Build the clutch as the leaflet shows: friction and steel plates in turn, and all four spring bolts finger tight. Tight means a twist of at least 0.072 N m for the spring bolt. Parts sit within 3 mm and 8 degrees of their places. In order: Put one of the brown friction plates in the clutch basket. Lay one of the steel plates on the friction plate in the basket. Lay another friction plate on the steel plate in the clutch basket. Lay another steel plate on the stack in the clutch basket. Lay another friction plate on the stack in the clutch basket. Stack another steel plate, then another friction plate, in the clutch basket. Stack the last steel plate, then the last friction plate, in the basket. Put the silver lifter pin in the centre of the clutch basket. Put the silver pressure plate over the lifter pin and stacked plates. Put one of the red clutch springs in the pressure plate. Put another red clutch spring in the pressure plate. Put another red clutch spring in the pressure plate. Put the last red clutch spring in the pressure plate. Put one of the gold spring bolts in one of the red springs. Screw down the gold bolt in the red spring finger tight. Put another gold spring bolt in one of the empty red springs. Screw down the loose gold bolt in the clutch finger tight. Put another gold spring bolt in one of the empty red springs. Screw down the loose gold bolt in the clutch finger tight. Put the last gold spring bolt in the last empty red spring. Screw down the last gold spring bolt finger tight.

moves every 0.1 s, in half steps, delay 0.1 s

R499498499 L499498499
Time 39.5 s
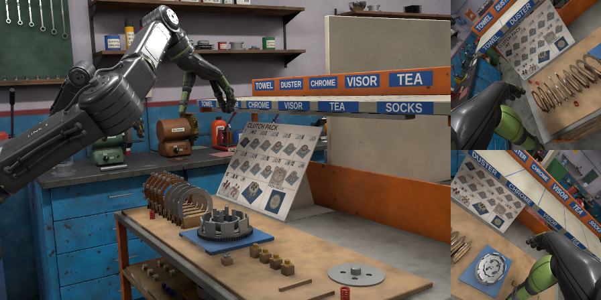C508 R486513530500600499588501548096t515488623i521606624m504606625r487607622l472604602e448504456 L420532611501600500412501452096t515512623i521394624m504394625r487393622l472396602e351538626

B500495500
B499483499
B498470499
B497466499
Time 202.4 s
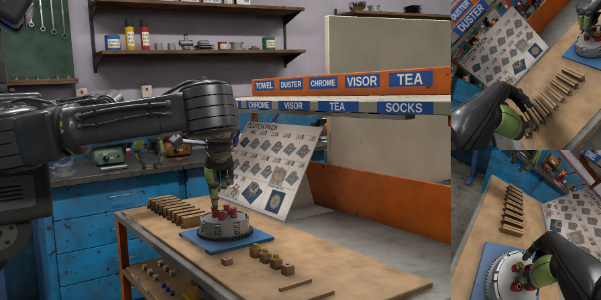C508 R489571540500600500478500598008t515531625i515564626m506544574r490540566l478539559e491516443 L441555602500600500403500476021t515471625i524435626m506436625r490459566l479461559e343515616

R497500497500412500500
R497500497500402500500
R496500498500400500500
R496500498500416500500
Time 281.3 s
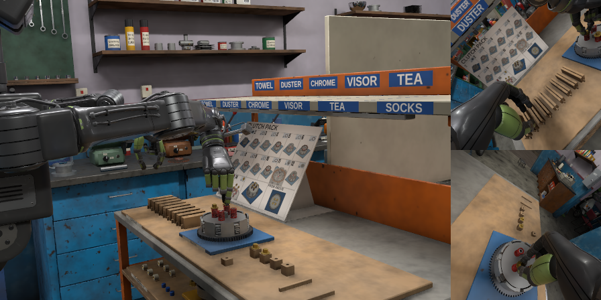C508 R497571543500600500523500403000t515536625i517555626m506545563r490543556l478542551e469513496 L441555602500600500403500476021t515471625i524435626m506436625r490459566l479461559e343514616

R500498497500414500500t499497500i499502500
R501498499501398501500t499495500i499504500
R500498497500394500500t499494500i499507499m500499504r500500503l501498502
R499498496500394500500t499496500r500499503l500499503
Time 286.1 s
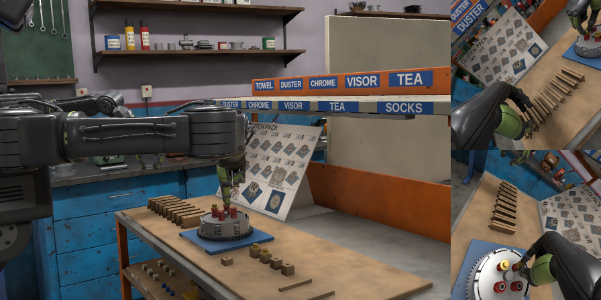C508 R497572544500600500498500600000t514536624i516555625m507544563r490541557l478541551e491518445 L441555602500600500403500476021t515471625i524435626m506436625r490459566l479461559e343514616

R499500496500570500500
R499500496500572500500r500502499
R499500496500576500500
R499500496500586500500
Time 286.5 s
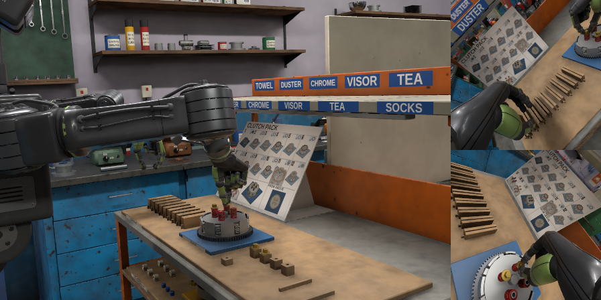C508 R497572543500600500550500587000t514536624i516555625m507545563r490543556l478542551e490510445 L441555602500600500403500476021t515471625i524435626m506436625r490459566l479461559e343514616

R499500496499596501500e491492569
R499500496499602501500
R499500496500604500500
R499500496500602500500e475504590
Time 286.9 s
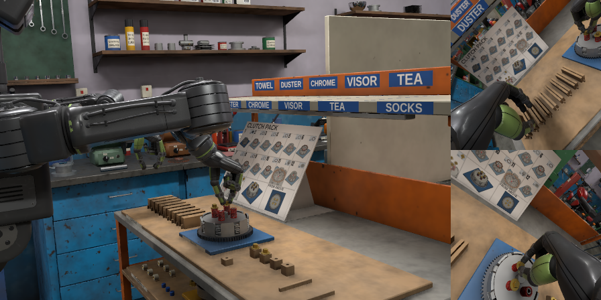C508 R497572543500600501595500532000t514536624i516555625m507545563r490543556l478542551e489508458 L441555602500600500403500476021t515471625i524435626m506436625r490459566l479461559e343514616

R499500496499602501500
R497500497499602501500
R497500497499602501500e461522584
R497502497499602501500e456516581
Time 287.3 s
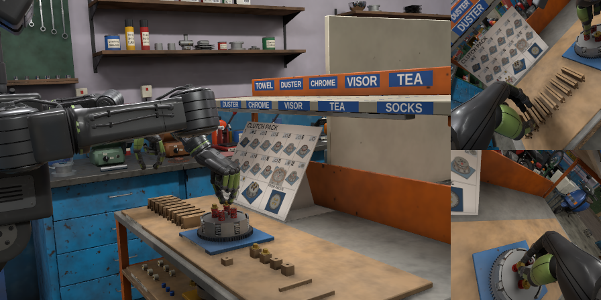C508 R497572543501600501585500448000t514536624i516555625m507545563r490543556l478542551e481512480 L441555602500600500403500476021t515471625i524435626m506436625r490459566l479461559e343514616

R497502497499602501500
R496502496500600503500t506518494e449514574
R496502496500592503500 Le499510501
R496500498500556503500
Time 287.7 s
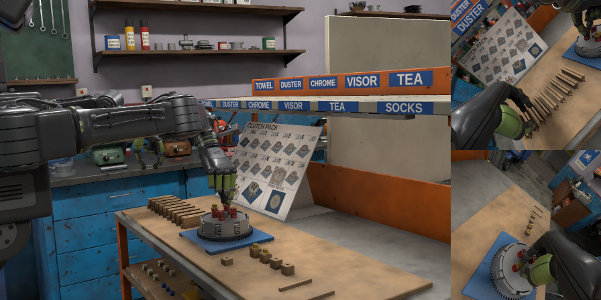C508 R497572543501600500536500407000t514536624i516555625m507545563r490543556l478542551e473514492 L441555602500600500403500476021t515471625i524435626m506436625r490459566l479461559e343513616

R497500497
R497500497501504501500
hold
hold
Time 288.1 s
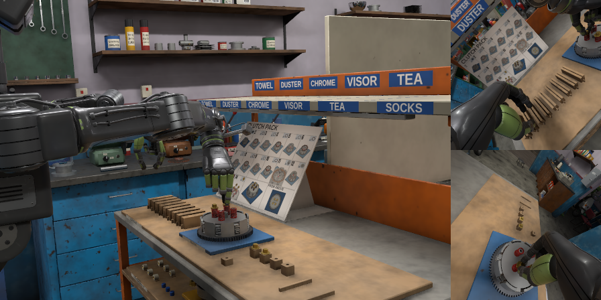C508 R497572543501600500519500402000t515536624i516555625m507545563r490543556l478542551e469514497 L441555602500600500403500476021t515471625i524435626m506436625r490459566l479461559e343515616

R497500497500494503500t503514496i502488496
R499498496501482501500t501505499i501496499
R499498496501448501500t500499500i500501500e529492470
R500498497501414501500t500497500i500503500
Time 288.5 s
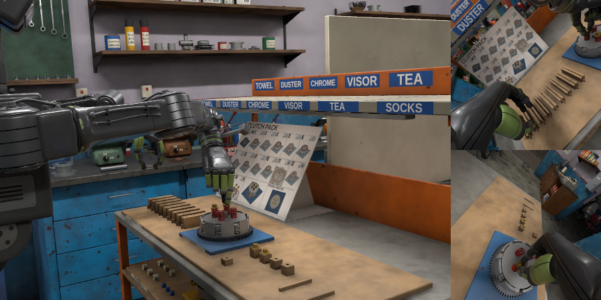C508 R497571543500600500538500408001t515535625i516557626m507545563r490543556l478542551e472512493 L441555602500600500403500476021t515471625i524435626m506436625r490459566l479461559e343515616

R500498497500400500500t499495499i499504499
R500498497500396500500t499495499i499506499m500498503r500498504l500498504e538468436
R500498497500394500500i499505500m500497505l500499503
R500496497500394500500t500499500m500500506r500498506l501498506
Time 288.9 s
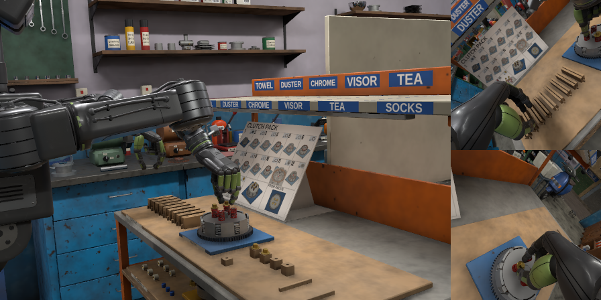C508 R497572543500600500588500453007t515530624i515562625m507544565r490542558l478540553e479507482 L441555602500600500403500476021t515471625i524435626m506436625r490459566l479461559e343515616

R499496499500394500500m500500504l501500503
R499498499501394501500i500499500r500500504l500500503
R499498499501394501500t500501500i500499500m499500502r500500502l500500502e525498410
R499498499500396500500m499500502r500500502
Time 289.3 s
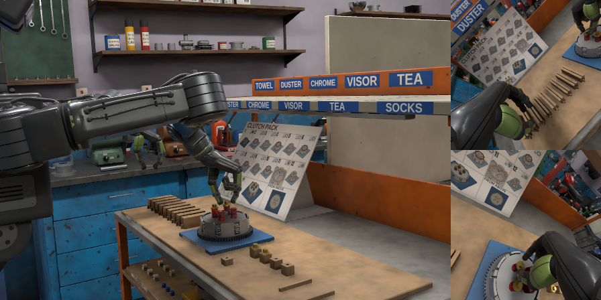C508 R497572543500600500591500542008t515530624i515563625m507543570r490541564l478540558e488504459 L441555602500600500403500476021t515471625i524435626m506436625r490459566l479461559e343514616

R499496499500404500500m500500502r500500502l500500501
R499498499501416501500m500500502l500500501e507508446
R501498499501422501500m500500502
R501498499501428501500m500500502
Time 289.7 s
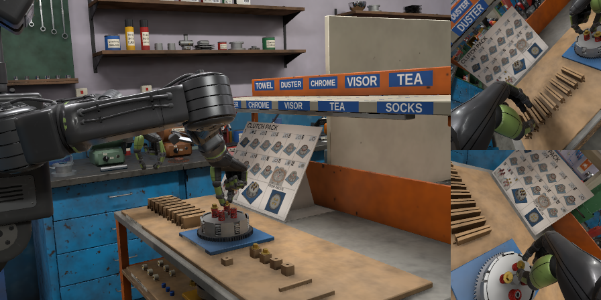C508 R496572543501600499550500586007t515530624i515563625m506543572r490541566l478540559e490505448 L441555602500600500403500476021t515471625i524435626m506436625r490459566l479461559e343515616

R501498499501432501500m500501502
R501498499501434501500
R500498500501430501500e504564507
R499498499500426500500e501582524
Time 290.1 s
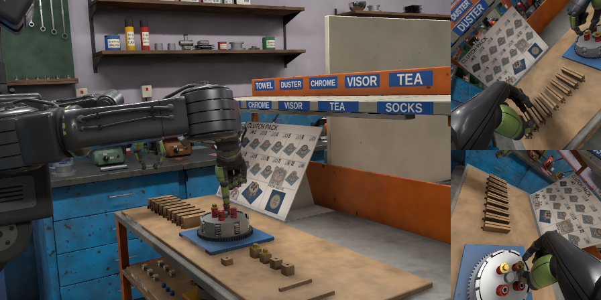C508 R497571544500600500501500600008t515530624i515563625m506543574r490541566l478540559e490510445 L441555602500600500403500476021t515471625i524435626m506436625r490459566l479461559e343515616

R499500496500424500500
R499500496500414500500
R497498497500406500500
R496500498500400500500
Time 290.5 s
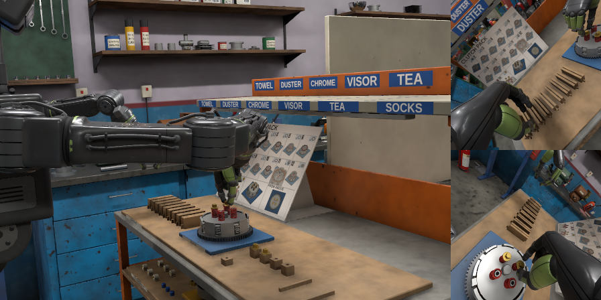C508 R497571544500600500435500576008t515530624i515563625m506544574r490541566l478540559e489524458 L441555602500600500403500476021t515471625i524435626m506436625r490459566l479461559e343515616

R496500498500402500500
R494498497500432500500
hold
hold
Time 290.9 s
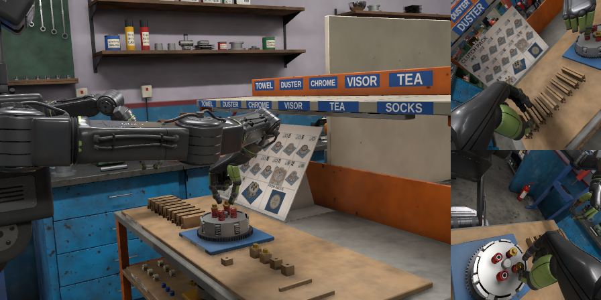C508 R496572544499600501407499537008t515530624i515563625m506544574r490541566l478540559e484524474 L441555603500600500403500476021t515471625i524435626m506436625r490459566l479461559e343515616

hold
hold
hold
R499498499t500504500i500495500
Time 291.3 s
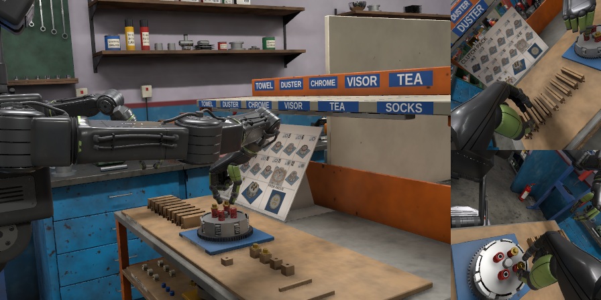C508 R496572544500600500407500536008t515530624i515563625m506544574r490541566l478540559e484524474 L441555602500600500403500476021t515471625i524435626m506436625r490459566l479461559e343515616

hold
Rt500504500i501495500
Rt500499500i501495500
Ri500495500
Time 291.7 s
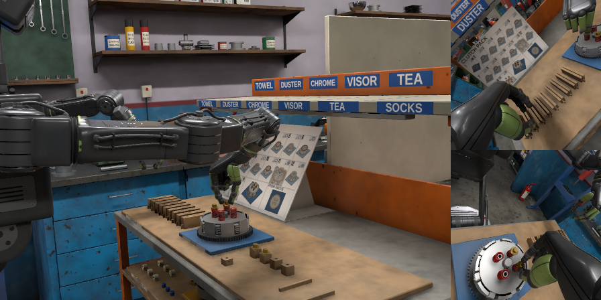C508 R496572544500600500407500537002t515533624i516557626m506544574r490541566l478540559e484524474 L441555602500600500403500476021t515471625i524435626m506436625r490459566l479461559e343515616

Ri500494500
Rt501505499i501495498
Rt501511497i502490495m500500497r500500498l501500498
R502500496500510500500t502516495i503485493r500500497
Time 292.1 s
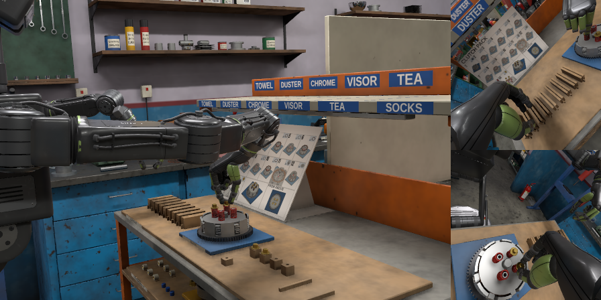C508 R496572544500600500407500537001t515533624i516555625m506544574r490541565l478540559e483524474 L441555602500600500403500476021t515471625i524435626m506436625r490459566l479461559e343515616

R502500496500538500500t501513496i502487495m500500497l501500497e518502455
R502500496501568499500t501510497i501489496m500500497r500500497
R502500496501588499500t502511496i502488495m500500497r500500497l500500498
R503500497500596500500t502513496i503486495m500500497r500500497l500500498e519496407
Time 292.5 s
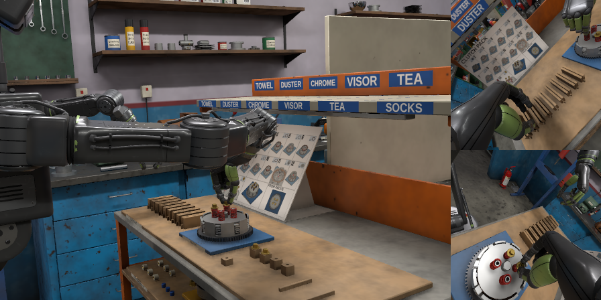C508 R496572544500600500426500567000t515534624i516555625m506544570r490541562l479540556e487524464 L441555602500600500403500476021t515471625i524435626m506436625r490459566l479461559e343514616

R503500497500594500500t502514495i503484493m500500497r500500497l500501498
R502500496500588500500t502515495m500500497l500501498e508462439
R499502496503580500500m500500497r500501497l500501498
R500500494501572499500m500500497l500501498
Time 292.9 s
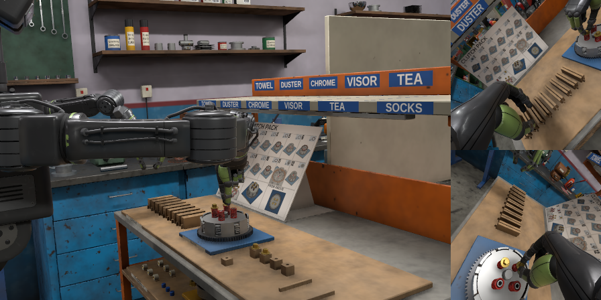C508 R497572544500600500492500600000t515535624i517554625m506544566r490541558l479541553e491518445 L441555602500600500403500476021t515471625i524435626m506436625r490459566l479461559e343515616

R500500494500568500500e499452493
R500500494500570500500m500501498r499501499l500501499
R500500494500572500500
R499500496500574500500
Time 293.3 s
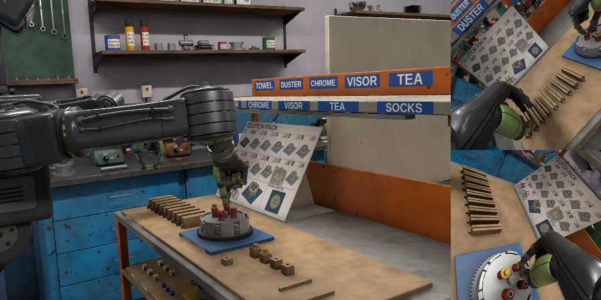C508 R497572544500600500538500593000t514535623i516555625m507545563r490542557l478542551e490511445 L441555602500600500403500476021t515471625i524435626m506436625r490459566l479461559e343515616

R499500496499586499500
R499500496499596499500e493492562
R497500494500600500500
R497500494500602500500e481498587
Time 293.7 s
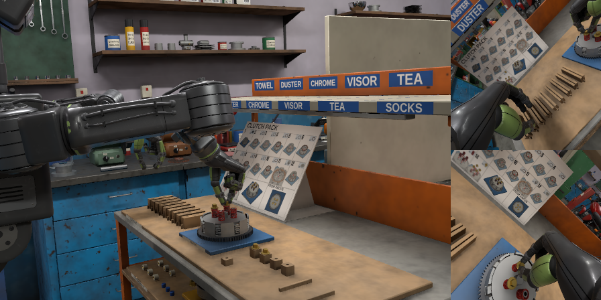C508 R497572543500600501591500541000t514535623i517555625m507545563r490542556l478542551e489508457 L441555602500600500403500476021t515471625i524435626m506436625r490459566l479461559e343514616

R497500494499602499500
R497500494497602500500
R497500497499602501500
R497502497499602501500e460516583
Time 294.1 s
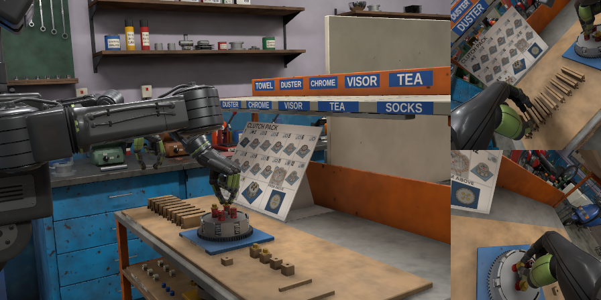C508 R497572543500600500597500474000t515535623i517555625m507545563r490542556l478542551e485510472 L441555602500600500403500476021t515471625i524435626m506436625r490459566l479461559e343515616

R496500496500600500500
R494500497500598500500e456524573
R496502498499598501500e447510572 Le499500499
R496502498499590501500
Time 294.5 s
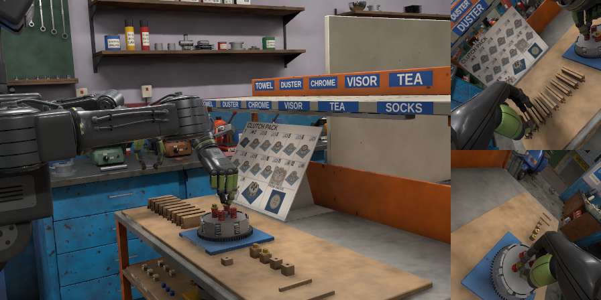C508 R497572543500600500543500410000t514535624i517554625m507545563r490542556l478542551e473514492 L441555602500600500403500476021t515471625i524435626m506436625r490459566l479461559e343515616

R496500498500554500500
R497500497501518499500
R497500497503502500500
Rt503515495i502485494r500501499
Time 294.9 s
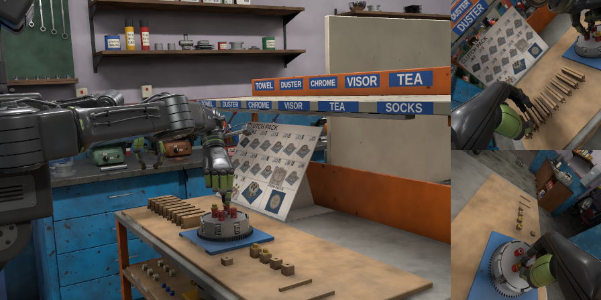C508 R497572543500600499519499402000t515535624i517554625m507545563r490542556l478542551e469514497 L441555602500600500403500476021t515471625i524435626m506436625r490459566l479461559e343515616

hold
Rt502511496i502489496
R499500499500492500500t500504499i501496499
R499498499500480500500t499499500i500501500r500499501
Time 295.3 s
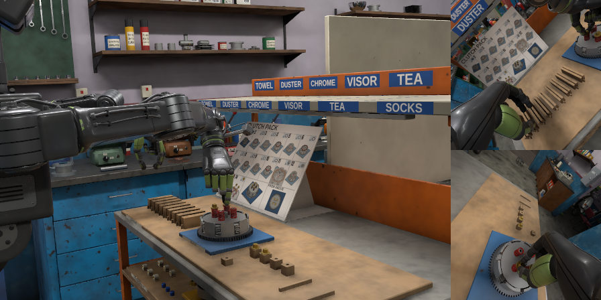C508 R496572543500600500519500402000t516535624i516555625m507545563r490543556l478542551e469514496 L441555602500600500403500476021t515471625i524435626m506436625r490459566l479461559e343515616

R500498497501446501500t499497500i500503500e528492468
R500498497501414501500t499496500i499503499
R501496499501398499500
R503496497501394499500t499500500i500501500
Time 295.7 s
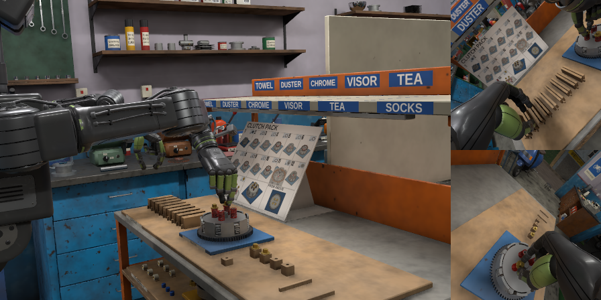C508 R497572543500600500562500422005t515531624i516559625m507545563r490542557l478542551e475511490 L441555602500600500403500476021t515471625i524435626m506436625r490459566l479461559e343515616

R500498497500394500500t500501500e537468429
R500498497500394500500i500503500m500500502r500499502l500499501
R500496497500396500500t501500500m500497504r500499504l501498505
R500498497501394501500t500499500i499503500m500500505l500499503
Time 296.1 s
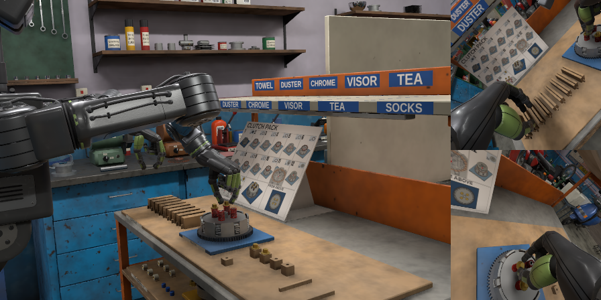C508 R497572543500600499600500502006t515532624i516561625m507544565r490541559l478541553e485504469 L441555602500600500403500476021t515471625i524435626m506436625r490459566l479461559e343515616

R500498500501394501500t500499501m500500503r500499506l501498503
R499496499500394500500m500502505l501498503e517504420
R499496499500404500500m500500506r500500504
R500498500501416501500r500500502
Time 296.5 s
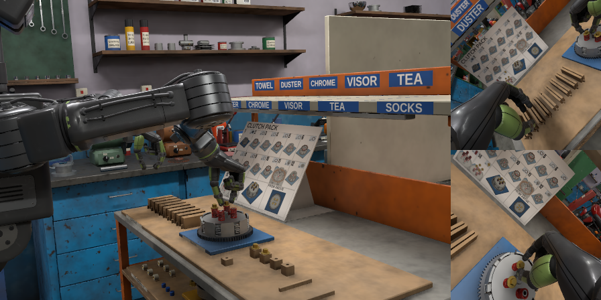C508 R497572543501600499575500567008t515531625i515563625m507544570r490540564l479539557e489504454 L441555602500600500403500476021t515471625i524435626m506436625r490459566l479461559e343515616

R501500499501422501500m499499503l500500502e504506463
R501498499501428501500r500500501
R501496499501432501500m500500501
R501498499501434501500l500501501
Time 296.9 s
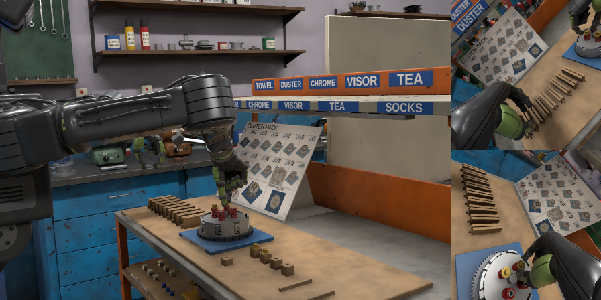C508 R496572543501600499526501597007t515531625i515563625m506543574r490540566l479538559e490506446 L441555602500600500403500476021t515471625i524435626m506436625r490459566l479461559e343515616

R501498499501430501500e506568506
R499498499501426501500e501584518
R499500496500424500500e496570540
R499500496500414500500
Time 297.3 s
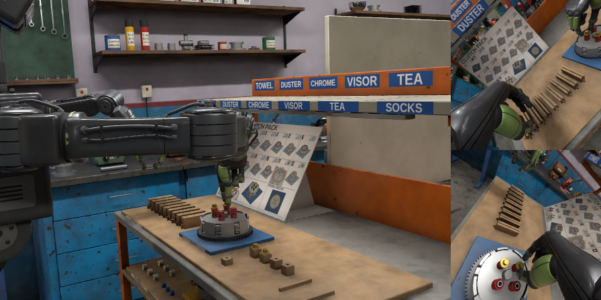C508 R497572544500600500466500594007t515531625i515563625m507544574r490540566l478539560e490522449 L441555602500600500403500476021t515471625i524435626m506436625r490459566l479461559e343515616

R497496497500406500500
R496500498500400500500
R496500498501402499500
R496500498501434499500
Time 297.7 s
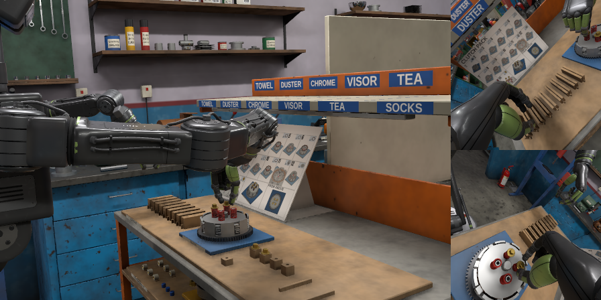C508 R496572544499600501412499547007t515531625i515563625m507544574r490540566l479539560e485525470 L441555602500600500403500476021t515471625i524435626m506436625r490459566l479461559e343515616

R499498496499472499500
hold
hold
hold
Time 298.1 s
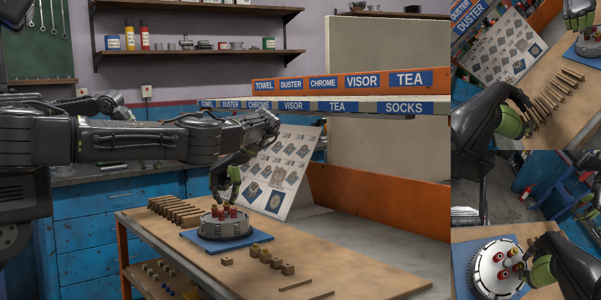C508 R496572543499600500407499536007t515531625i515563625m507544574r490540566l479539560e483524474 L441555602500600500403500476021t515471625i524435626m506436625r490459566l479461559e343515616

R499498499
Rt500506500i500496501
hold
Rt500506500i501495500
